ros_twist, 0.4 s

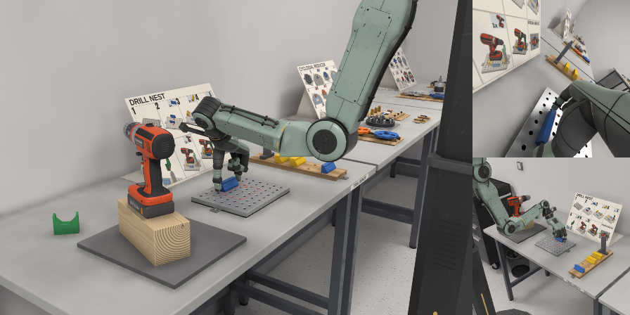R 557 -50 28, 0 0 -100, 9 -100 0, 55, tips 20 5 149, 19 106 150, 8 53 79, -13 51 70. Base. Camera -328 995 527, 61 -74 -30, -77 -64 2

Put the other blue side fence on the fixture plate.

twist: {linear: {x: -0.009, y: -0.029, z: 0.075}, angular: {x: -0.01, y: 0.02, z: 0.00}}
gripper: {position: 0.063}
thumb: {thumb_x: -0.003, thumb_y: -0.002, thumb_z: 0.000}
index: {index_x: 0.000, index_y: 0.003, index_z: 0.000}
middle: {middle_x: 0.000, middle_y: 0.001, middle_z: 0.014}
ring: {ring_x: 0.000, ring_y: -0.005, ring_z: 0.016}
cmd_vel: {linear: {x: 0.000, y: 0.000}, angular: {z: 0.000}}
